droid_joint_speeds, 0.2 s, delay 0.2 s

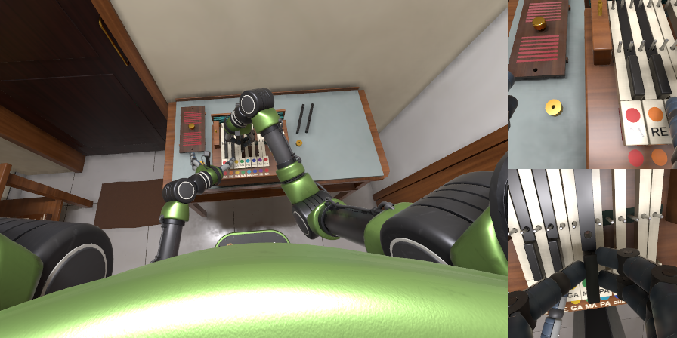R joints -24 11 100 31 -94 120, 488 9 179, 2 -9 -100, 0 -100 9, 5, tips 0 -13 143, 12 10 145, -12 9 146. L joints -8 -29 120 44 -53 57, 439 123 149, 76 0 -64, -9 -99 -11, 126, tips 0 75 146, 12 -74 146, -12 -74 146. Torso joints 718. Base. Camera 89 -4 918, 36 -3 -93, -8 -100 0

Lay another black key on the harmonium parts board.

[0.33, -0.01, 0.02, 0.05, -0.09, -0.12, 1.00, 0.000, -0.020, 0.015, 0.000, 0.009, 0.007, 0.000, 0.014, 0.010, -0.01, 0.00, 0.00, 0.00, 0.00, 0.01, 0.00, 0.000, 0.000, 0.000, 0.000, 0.000, 0.000, 0.000, 0.000, 0.000, 0.000, 0.000, 0.000, 0.00]
